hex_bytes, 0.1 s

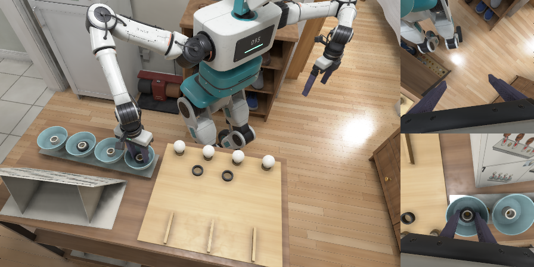R -210 860 534, 0 100 1, -92 0 39, 44. L 547 772 869, 0 100 0, 79 0 61, 128. Base. Camera 935, 3 79 61, 100 -3 0

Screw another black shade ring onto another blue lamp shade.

8008058017F77FAAAABC1800800800800800800000800800800
